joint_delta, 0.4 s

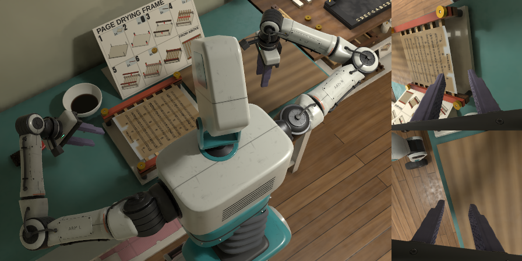R joints 108 86 -87 125 -77 106 -26, 320 -375 212, 0 0 -100, 92 -39 0, 46. L joints 52 55 -34 99 104 -94 -144, 455 214 180, -1 -62 -79, 1 79 -62, 44. Torso joints 344. Base. Camera -404 370 1438, 46 -29 -84, -56 -83 -2

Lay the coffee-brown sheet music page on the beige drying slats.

done
